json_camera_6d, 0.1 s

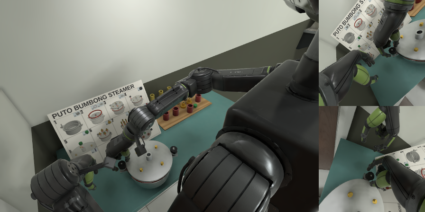R -143 219 608, 5 78 62, -98 16 -12, 13, tips -1 27 125, 30 67 126, 7 44 73, -10 41 66, -21 39 60. L -217 239 524, 6 78 62, 35 57 -75, 36, tips 15 -21 124, 24 -72 125, 7 -72 125, -10 -40 66, -21 -39 60. Base. Camera 1470, -6 -78 -62
{"right": {"position": [-0.143, 0.219, 0.608], "rotation": [0.191, 0.600, -0.777, -0.980, 0.159, -0.117], "gripper": 0.013, "thumb": [-0.001, 0.027, 0.125], "index": [0.030, 0.067, 0.126], "middle": [0.007, 0.044, 0.073], "ring": [-0.010, 0.041, 0.066], "little": [-0.021, 0.039, 0.060]}, "left": {"position": [-0.217, 0.239, 0.524], "rotation": [0.936, -0.260, 0.237, 0.346, 0.565, -0.749], "gripper": 0.036, "thumb": [0.015, -0.021, 0.124], "index": [0.024, -0.072, 0.125], "middle": [0.007, -0.072, 0.125], "ring": [-0.010, -0.040, 0.066], "little": [-0.021, -0.039, 0.060]}, "base": [0.000, 0.000, 0.000]}

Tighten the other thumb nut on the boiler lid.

{"right": {"position": [-0.143, 0.219, 0.608], "rotation": [0.190, 0.600, -0.777, -0.980, 0.159, -0.117], "gripper": 0.002, "thumb": [0.000, 0.036, 0.125], "index": [0.030, 0.059, 0.125], "middle": [0.007, 0.044, 0.072], "ring": [-0.010, 0.041, 0.065], "little": [-0.021, 0.039, 0.060]}, "left": {"position": [-0.217, 0.239, 0.524], "rotation": [0.936, -0.260, 0.237, 0.346, 0.565, -0.749], "gripper": 0.036, "thumb": [0.015, -0.021, 0.124], "index": [0.024, -0.072, 0.125], "middle": [0.007, -0.072, 0.125], "ring": [-0.010, -0.041, 0.066], "little": [-0.021, -0.039, 0.060]}, "base": [0.000, 0.000, 0.000]}
